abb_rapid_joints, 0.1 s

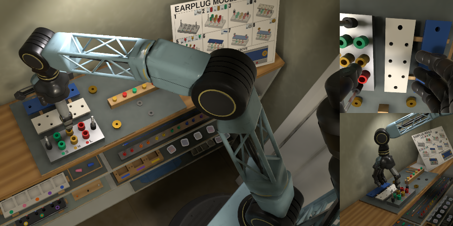R joints -11 29 10 83 -5 69 38, 748 224 90, 0 0 -100, 96 -27 0, 88, tips 0 -72 176, 30 40 178, 0 40 178, -30 40 178. Torso joints 261. Camera 187 508 1108, 25 -44 -86, -74 -66 12
MoveAbsJ [-11.1,29.3,10.2,82.5,-5.5,69.0,37.8], vmax, fine, tool0;
g_MoveTo 88.3;
Set_thumb [0.0,-71.8,175.7];
Set_index [30.3,40.0,178.0];
Set_middle [0.0,39.8,178.0];
Set_ring [-30.3,39.8,178.0];
Set_torso [260.6];

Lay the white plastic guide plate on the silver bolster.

MoveAbsJ [-11.1,30.0,9.9,83.9,-5.4,66.5,38.4], vmax, fine, tool0;
g_MoveTo 67.6;
Set_thumb [0.0,-59.8,175.7];
Set_index [30.3,40.6,178.1];
Set_middle [0.0,39.6,178.0];
Set_ring [-30.3,40.0,178.0];
